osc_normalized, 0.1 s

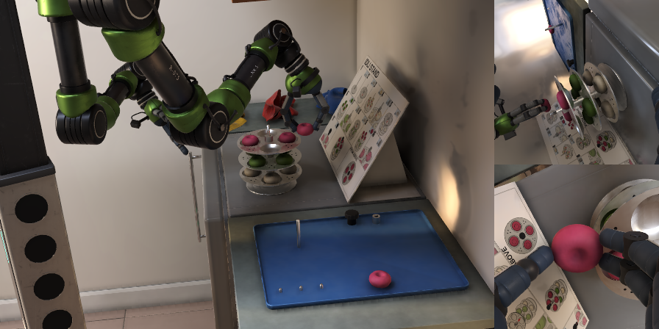R 592 20 1048, 0 -1 -100, -79 62 -1, 37, tips 0 -28 145, 12 27 147, -12 26 147. L 345 299 985, 18 -92 -35, 30 39 -87, 126, tips 0 75 145, 12 -74 147, -12 -74 147. Base. Camera -230 -1378 1704, 38 82 -42, 89 -45 -7

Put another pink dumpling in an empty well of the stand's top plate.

[-0.008, 0.122, 0.019, 0.003, 0.002, 0.016, 0.64, 0.000, 0.000, 0.000, 0.000, 0.000, 0.000, 0.000, 0.000, 0.000, 0.000, 0.000, 0.000, 0.000, 0.000, 0.000, -1.00, 0.000, 0.000, 0.000, 0.000, 0.000, 0.000, 0.000, 0.000, 0.000, 0.000, 0.000, 0.000]
